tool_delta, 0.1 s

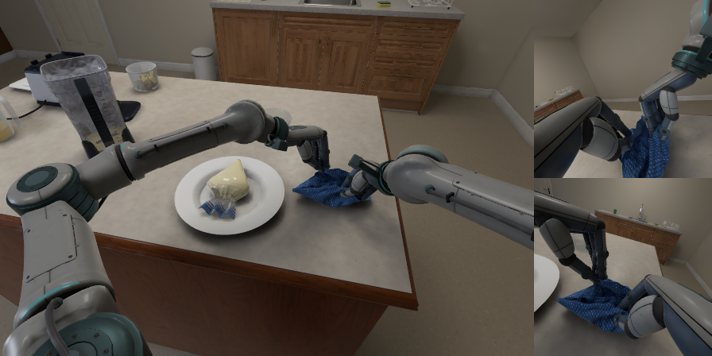R 184 462 454, -39 91 12, 31 1 95, 0, tips 17 45 122, 21 58 122, 4 50 124, -13 48 119, -28 50 106. L 131 418 499, 45 89 -12, -77 31 -56, 0, tips 15 -42 123, 22 -53 121, 4 -49 124, -12 -48 120, -27 -58 108. Camera 1419, 0 68 74, 100 0 0

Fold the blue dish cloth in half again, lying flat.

R500500500500500500501t500512495i500495499m501493497r500501500l501500500 L500500500500500500521t500516499i500486502m500481500r499478501l498485501
